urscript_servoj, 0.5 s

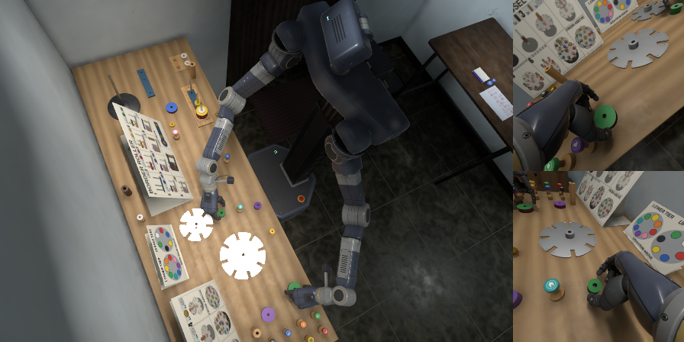R joints -4 46 -57 49 69 -46 -10, 499 159 39, -31 29 -91, 68 74 0, 28, tips 15 17 124, 16 76 125, 6 44 74, -10 41 66, -21 39 59. L joints -89 -49 125 49 77 -77 -68, 356 583 43, -4 -17 -98, -98 22 0, 43, tips 15 -7 124, 15 -86 125, 6 -43 74, -10 -40 66, -21 -39 59. Torso joints 652. Base. Camera 656 430 1393, -26 -26 -93, -89 44 13
servoj([-0.0766, 0.8006, -0.9905, 0.8470, 1.2037, -0.8050, -0.1773]) # right
rq_move(182) # right
set_thumb([0.015, 0.017, 0.124]) # right
set_index([0.016, 0.076, 0.125]) # right
set_middle([0.006, 0.044, 0.074]) # right
set_ring([-0.010, 0.041, 0.066]) # right
set_little([-0.021, 0.039, 0.059]) # right
servoj([-1.5574, -0.8471, 2.1769, 0.8515, 1.3410, -1.3493, -1.1916]) # left
rq_move(141) # left
set_thumb([0.015, -0.007, 0.124]) # left
set_index([0.015, -0.086, 0.125]) # left
set_middle([0.006, -0.043, 0.074]) # left
set_ring([-0.010, -0.040, 0.066]) # left
set_little([-0.021, -0.039, 0.059]) # left
set_torso([0.652])
set_base([0.000, 0.000, 0.0000])

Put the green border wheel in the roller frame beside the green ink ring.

servoj([-0.1032, 0.8007, -1.0052, 0.7736, 1.2559, -0.7522, -0.2281]) # right
rq_move(174) # right
set_thumb([0.015, 0.015, 0.124]) # right
set_index([0.016, 0.078, 0.125]) # right
servoj([-1.5568, -0.8475, 2.1768, 0.8528, 1.3408, -1.3501, -1.1905]) # left
rq_move(142) # left
set_thumb([0.015, -0.008, 0.124]) # left
set_base([0.000, 0.000, -0.0001])
